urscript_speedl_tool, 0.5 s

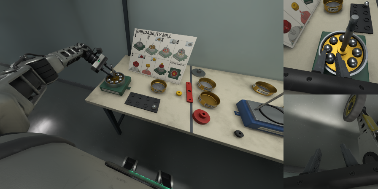R 328 784 -134, -4 98 20, -98 0 -19, 50. L -195 390 523, 71 69 -9, -31 20 -93, 24. Base. Camera 1272, 0 76 65, 100 0 0

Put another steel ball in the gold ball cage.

speedl(in_tool([0.000, 0.000, 0.000, 0.00, 0.00, 0.00]), a=5) # right
rq_move(139) # right
speedl(in_tool([-0.002, 0.001, 0.000, 0.00, 0.00, 0.00]), a=5) # left
rq_move(165) # left
set_base([0.000, 0.000, 0.000])
